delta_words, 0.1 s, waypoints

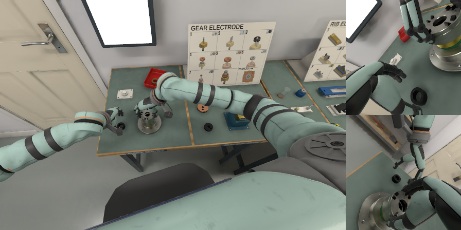R -97 522 305, 0 100 0, -100 0 9, 51, tips 13 9 105, 20 72 106, 5 74 105. L -229 556 291, 0 100 3, -2 3 -100, 62, tips 13 -2 104, 20 -77 105, 6 -77 105. Base. Head -17 56. Camera 1426, 2 86 51, 100 -2 0

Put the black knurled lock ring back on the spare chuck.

R left 1 down 6 cw 1 close 14t501517498i499491500m500492499 L down 27 near 1 cw 1 close 13t500493500i500508500m500507500 B500500500 E501500
